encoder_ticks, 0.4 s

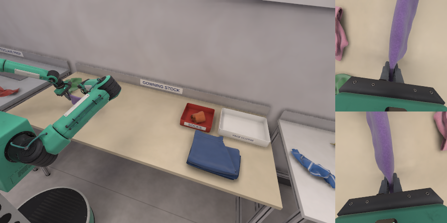R joints 117 23 -126 97 -77 51 -23, 646 -76 79, 25 15 -96, 97 -3 24, 11. L joints 116 31 -125 98 -78 52 -33, 654 137 79, 24 -16 -96, -97 3 -25, 12. Torso joints 531. Base. Camera -236 -860 901, 76 18 -62, 29 -96 7
3380,2313,618,3156,1172,2625,1789,11,3372,2405,622,3167,1164,2641,1677,12,531,0,0,2048

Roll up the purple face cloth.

3357,2329,615,3235,859,2581,2017,7,3347,2431,619,3247,862,2568,1880,8,530,0,0,2048
